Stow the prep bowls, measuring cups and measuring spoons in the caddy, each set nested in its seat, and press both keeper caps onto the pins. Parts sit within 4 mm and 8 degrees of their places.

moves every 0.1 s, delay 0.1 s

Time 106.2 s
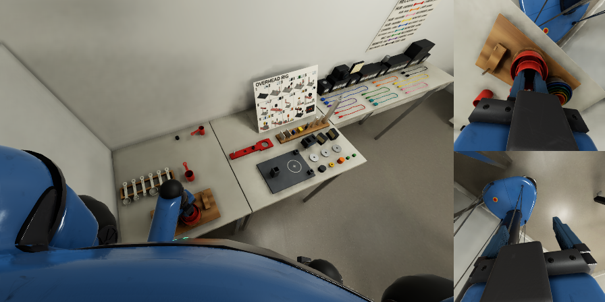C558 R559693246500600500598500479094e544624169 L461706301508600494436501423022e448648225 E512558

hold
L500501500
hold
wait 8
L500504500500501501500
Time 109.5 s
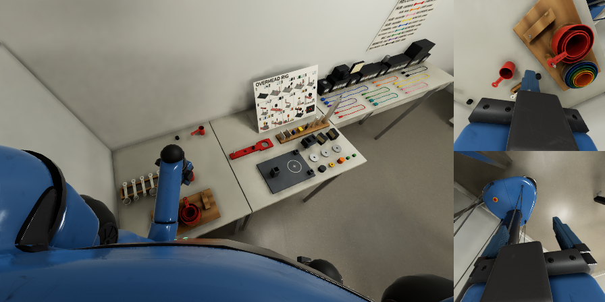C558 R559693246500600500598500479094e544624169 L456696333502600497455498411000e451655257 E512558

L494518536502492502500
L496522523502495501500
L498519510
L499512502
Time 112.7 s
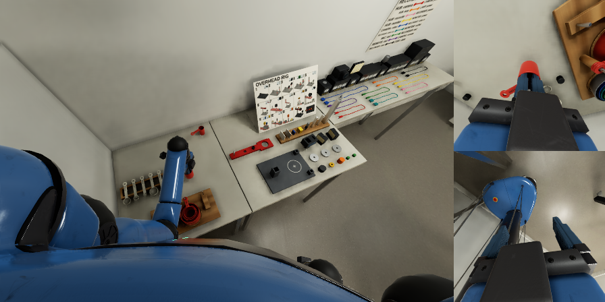C558 R559693246500600500598500479094e544624169 L454706349499600500469500405011e452654270 E512558

L506460470501501500500
L507468461501502500500
L508481452501502500500
L508493446500502500500
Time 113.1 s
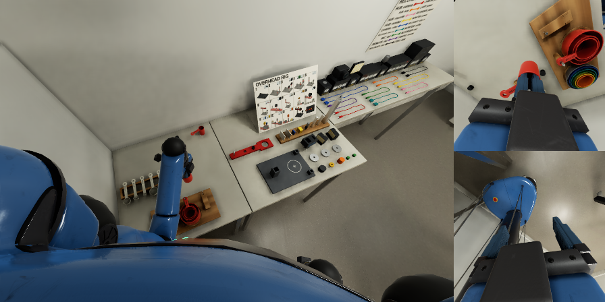C558 R559693246500600500598500479094e544624169 L457690335499600502467502406011e452655260 E512558

L507500444498503500500
L507503445497503500500
L506503451
L504503459499501500500
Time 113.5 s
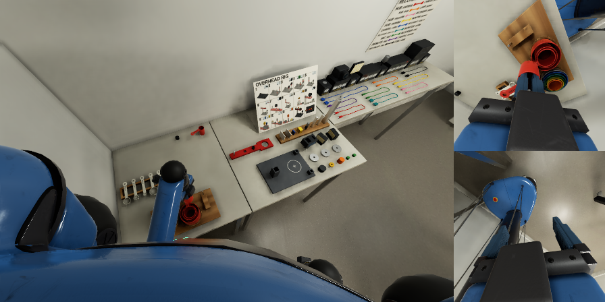C558 R559693247500600500598500479094e544624169 L460690311499600500464500407011e448652237 E512558

L503504473
L502504486
L501503494
hold
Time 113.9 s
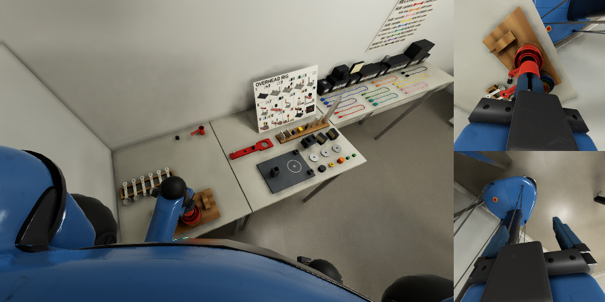C558 R559693247500600500598500479094e544624169 L461691301499600500463500407011e444648225 E512558

hold
hold
hold
hold
L500505501
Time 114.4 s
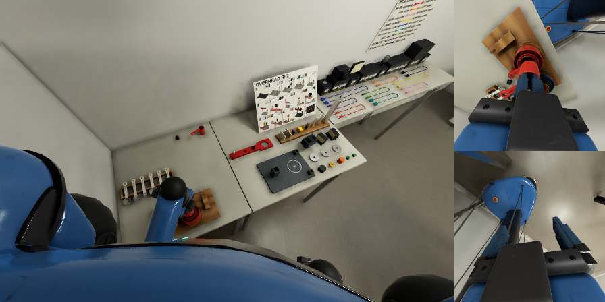C558 R559693247500600500598500479094e544624169 L461691300499600500463499407011e443648224 E512558

L500510503
L499514503500499499500
L499516502
L499513501
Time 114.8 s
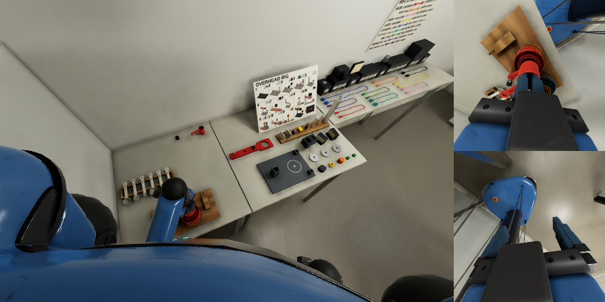C558 R559693246500600500598500479094e544624169 L461695301500600500464500407011e444648224 E512558

L499509501
hold
hold
hold
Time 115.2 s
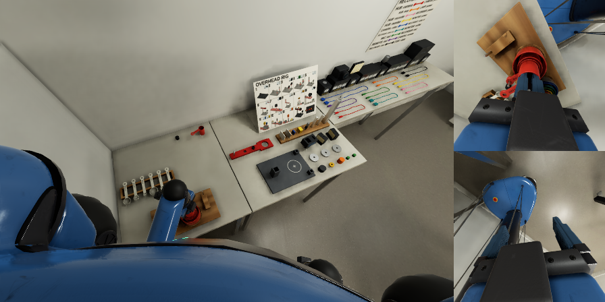C558 R559693247500600500598500479094e544624169 L461700302500600500464500407011e444648224 E512558

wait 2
L500498500
L500496500
L501494500
L501494500500499500500
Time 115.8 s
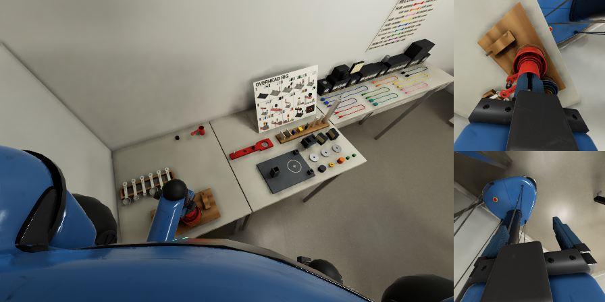C558 R559693247500600500598500479094e544624169 L461699302500600500464500407011e444648224 E512558

L501499500
L500504501
L500505501
L500505500
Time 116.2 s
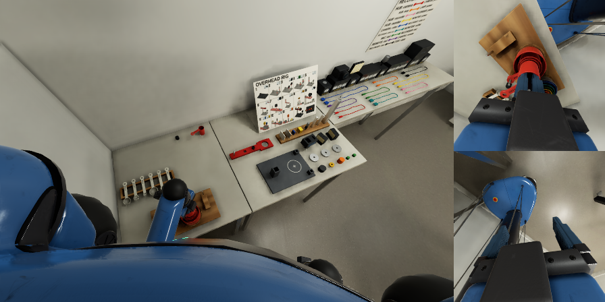C558 R559693247500600500598500479094e544624169 L461698302500600500465500406011e444648224 E512558

L499506500
hold
hold
hold
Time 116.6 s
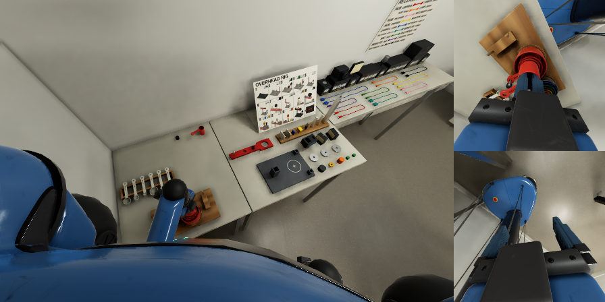C558 R559693247500600500598500479094e543624170 L461699303500600501465501406011e444648225 E512558

hold
L499503500
L499501499499501501500
L499498500
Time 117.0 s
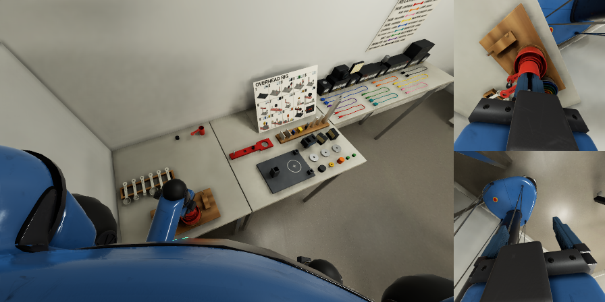C558 R559693247500600500598500479094e544624169 L461698302500600500465501406011e444648224 E512558

L498496500499501500500
L498497500
L498500500
L499502500
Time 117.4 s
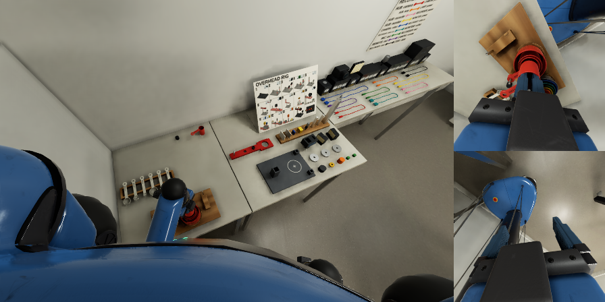C558 R559693246500600500598500479094e544624169 L460698302500600500463500407011e445648224 E512558

L500502499
hold
L501501499
L501502500
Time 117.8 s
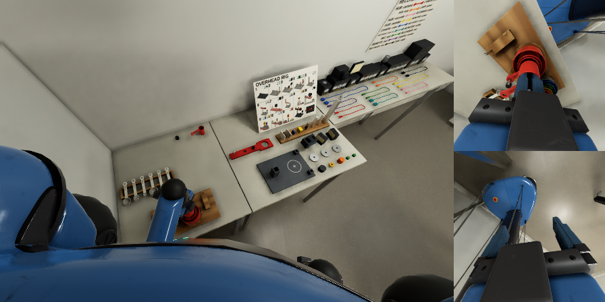C558 R559693247500600500598500479094e544624169 L460698302500600499463499407011e445648224 E512558

L501502500
L502503501
L501503502
L500504502
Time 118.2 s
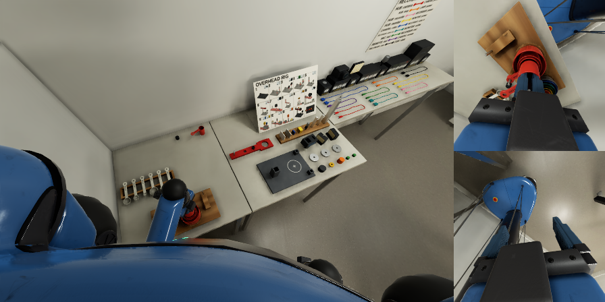C558 R559693247500600500598500479094e544624169 L460698302499600500463500407011e444648224 E512558

L500505502
L499505502
L498505501
L499505500
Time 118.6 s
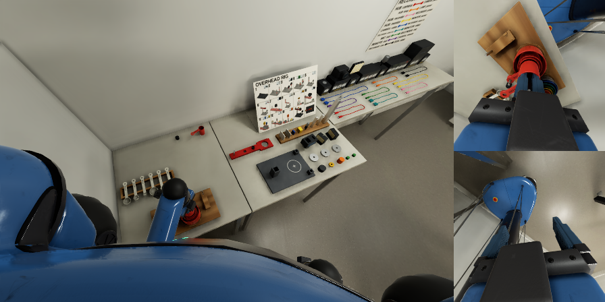C558 R559693247500600500598500479094e543624169 L460699302499600499463499407012e444648225 E512558

L500505500
hold
L500505500
hold
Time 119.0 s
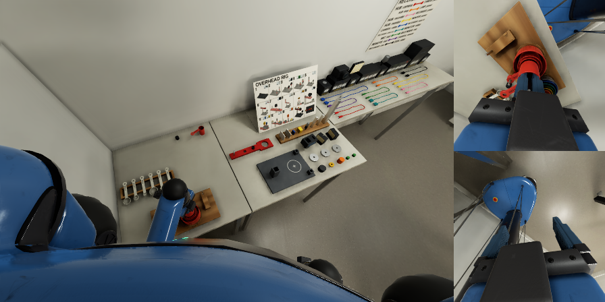C558 R559693247500600500598500479094e544624169 L460699302499600500463499407012e444648224 E512558

hold
L500502500
L499500500
L499497500500500499500
L500496500
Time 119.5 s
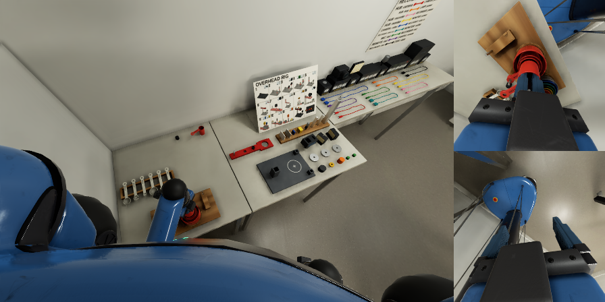C558 R559693246500600500598500479094e544624169 L460698302499600500463499407012e445648224 E512558

L500498500
L500501501
L500502501
L500502499
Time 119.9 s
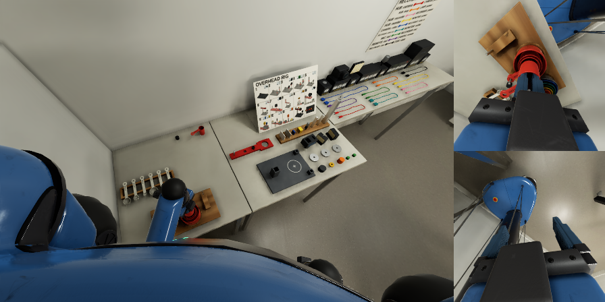C558 R559693247500600500598500479094e544624169 L460698302500600500463500407012e445648224 E512558

L500502498
L501502498
L502502499
L503502499
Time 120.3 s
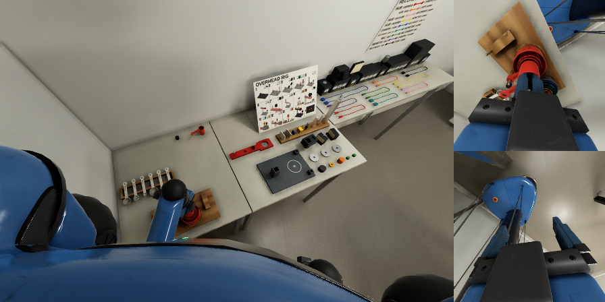C558 R559693247500600500598500479094e544624169 L460698302500600500463500407012e445648223 E512558

L502503501
L501502502
L500501502
L499500502
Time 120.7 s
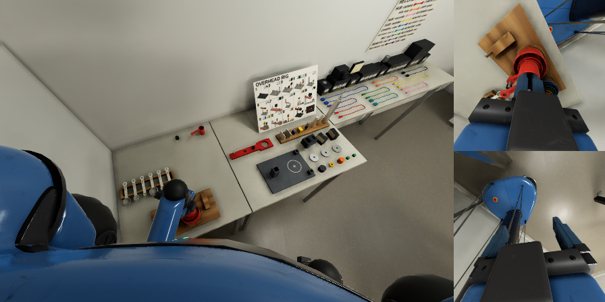C558 R559693246500600500598500479094e544624169 L461700302500600500463500407012e444648224 E512558

L498501501
L498501500
L499501500
L501501500
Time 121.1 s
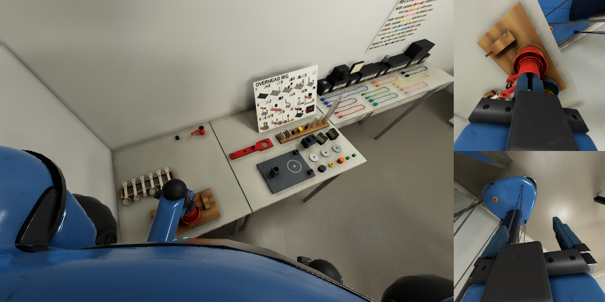C558 R559693247500600500598500479094e544624169 L460700302500600500463500407012e445648224 E512558

hold
hold
hold
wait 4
L500504500
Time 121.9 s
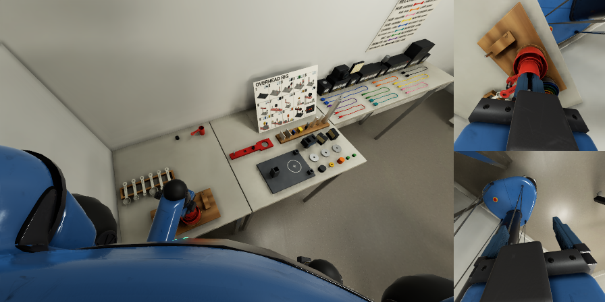C558 R559693247500600500598500479094e544624169 L461700302500600500463500407012e444648224 E512558

L499509500
L499511501
L500512501
L500511500
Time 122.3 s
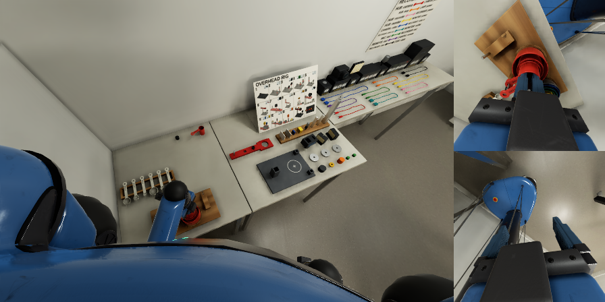C558 R559693247500600500598500479094e544624169 L461704302500600500463500407012e445648224 E512558

L499508500
L499507500
hold
L499506500498500500500
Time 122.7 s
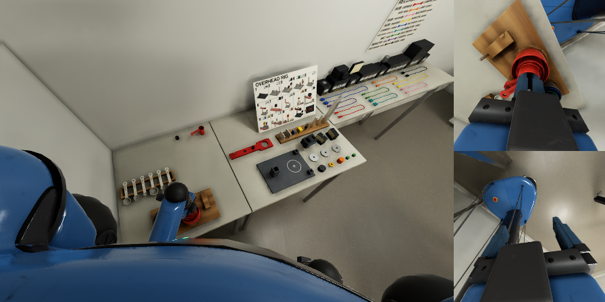C558 R559693247500600500598500479094e543624170 L460706303500600501463501407012e444648224 E512558

L499501501
hold
hold
hold
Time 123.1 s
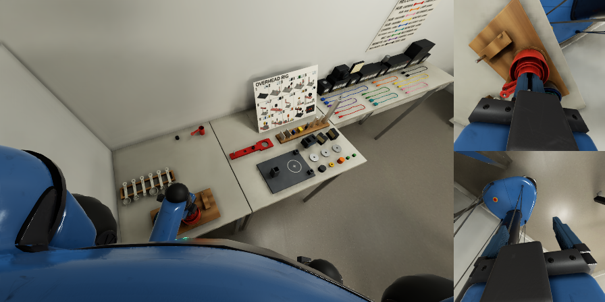C558 R559693247500600500598500479094e544624169 L460707302500600499463499407012e444648224 E512558

hold
L499502501
L499505501
L499506501
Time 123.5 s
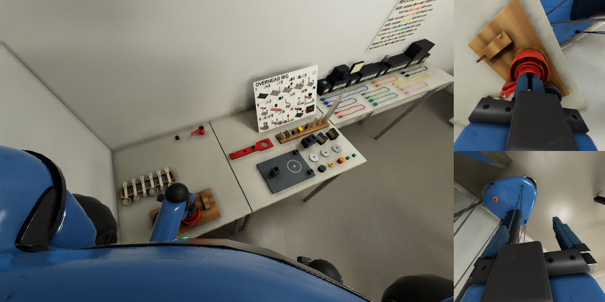C558 R559693247500600500598500479094e544624169 L460708302500600499463499407012e444648224 E512558

L500505502500500500494
L500503501500500500494
L500501501500500500494
hold
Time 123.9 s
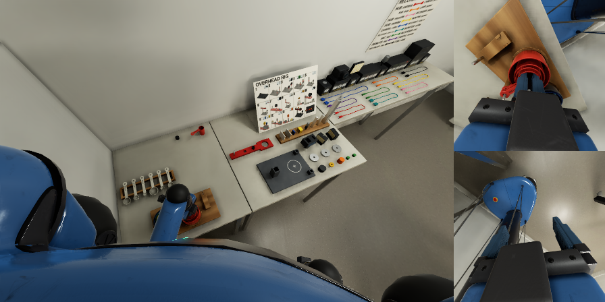C558 R559693247500600500598500479094e544624169 L460710302500600499463499407012e444648224 E512558

hold
L500500500500500500495
hold
hold
hold
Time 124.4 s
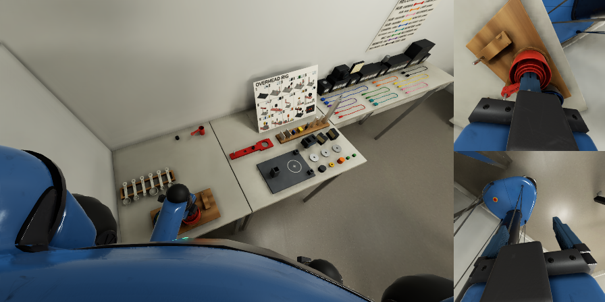C558 R559693246500600500598500479094e544624169 L460710302500600499463499407001e445648224 E512558

hold
hold
hold
L500494501
L500488502
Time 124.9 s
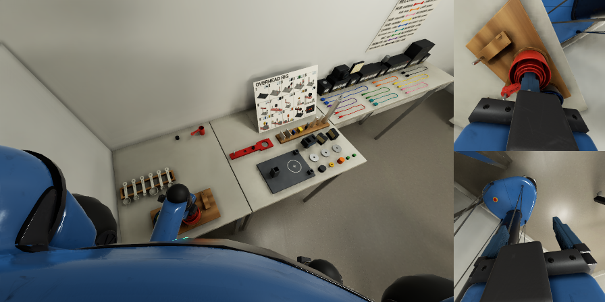C558 R559693246500600500598500479094e544624169 L461710302500600499463499407000e445648224 E512558

L500480505500499500500
L499475511500497500530
L499476526500493500500
L499479540500489500500
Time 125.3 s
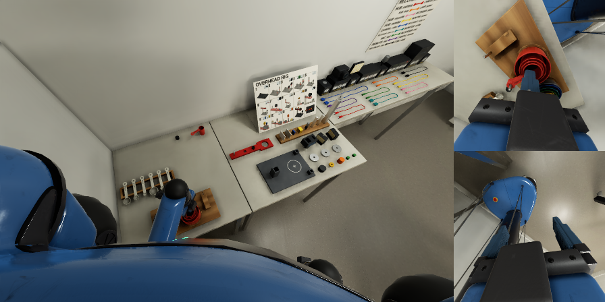C558 R559693247500600500598500479094e544624169 L460702305500600499465499406000e446649227 E512558

L500481548500487499500
L500483551501486499500
L499485552501486499500
L498487552501486499500
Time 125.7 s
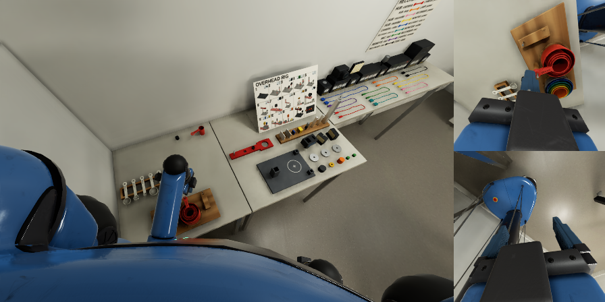C558 R559693246500600500598500479094e544624169 L460693324501600500483500401000e450654247 E512558

L498488550501486499500
L498487549501486499500
L497486551501486499500
L497486553501485499500
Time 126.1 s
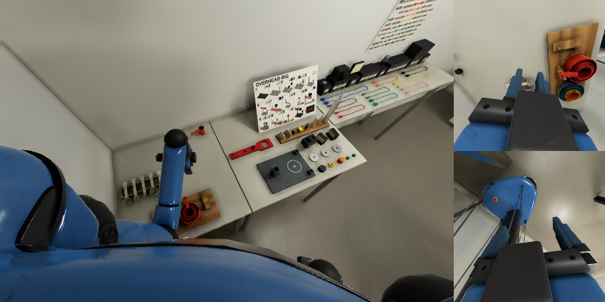C558 R559693247500600500598500479094e544624169 L459688347503600501505501400030e452654270 E512558

L497486553501486498500
L497487553501486498500
L496487553501486499500
L495487552501486499500
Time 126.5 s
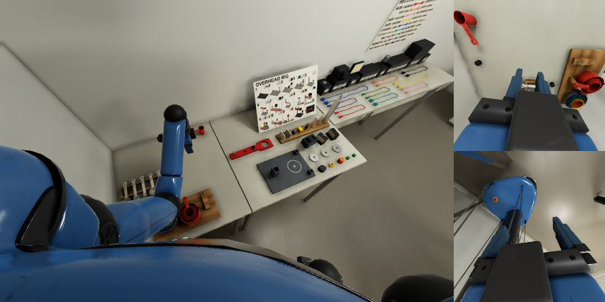C558 R559693246500600500598500479094e544624169 L457682371505600503528501404030e453648293 E512558

L495486552501486498500
L496486552501486498500
L497486552501486499500
L498487551501486499500
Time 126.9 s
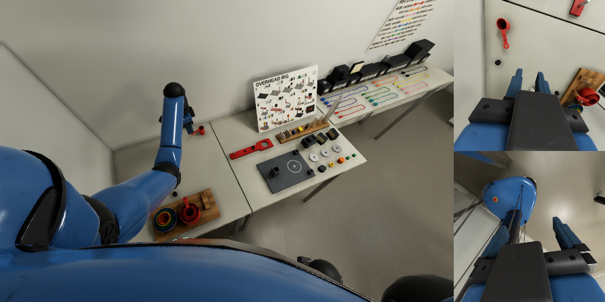C558 R559693247500600500598500479094e544624169 L455676394506600504548501412030e452635314 E512558

L499488545501488498500
L500490537501490498500
L500492525501493499500
L500495513501496500500
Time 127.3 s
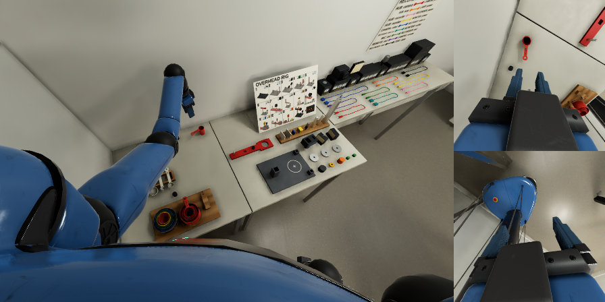C558 R559693246500600500598500479094e544624169 L455671414508600505564499423030e451618331 E512558

L500498505
hold
hold
L500500500500500500500
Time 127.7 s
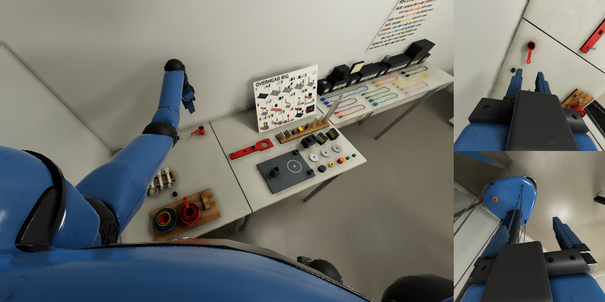C558 R559693247500600500598500479094e544624169 L455669418508600506566500425030e451613334 E512558

hold
hold
L500500500
R500503500e500503500 L500503500e500503500
R500509500e500509500 L500509500e500509500
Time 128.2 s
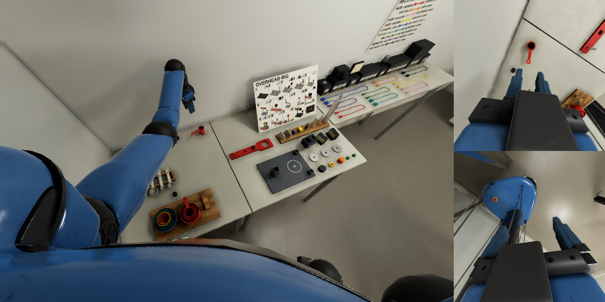C558 R559693247500600500598500479094e544623169 L455670418508600506566500425030e451613334 E512558

R500515500e500516500 L500516500e500516500
R500521500e500520500 L500521500e500520500
R500525500e500521500 L500525500e500521500
R500524500e500521500 L500524500e500521500
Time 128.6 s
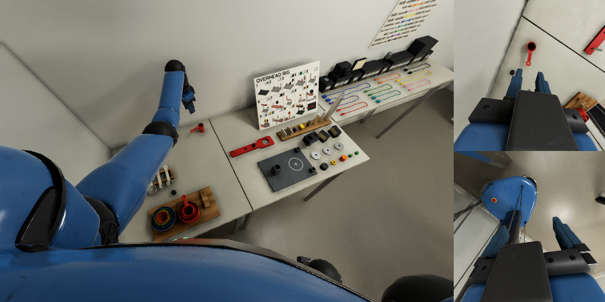C558 R559694246500600500598500479094e544623169 L455670418508600506566500425030e451612334 E512558

R500521500e500520500 L500521500e500521500
R500519500e500520500 L500519500e500520500
R500519499e500520500 L500519500e500520500
R500520499e500520500 L500519500e500521500
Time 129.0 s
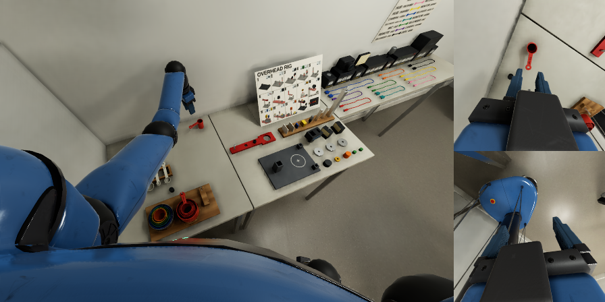C558 R559695247500600500598500479094e544623169 L455671418508600506566500425030e451612334 E512558

R500521500e500521500 L500521500e500521500
R500520500e500521500 L500521500e500521500
R500521500e500521500 L500521500e500521500
R500520500e500521500 L500519500e500521500
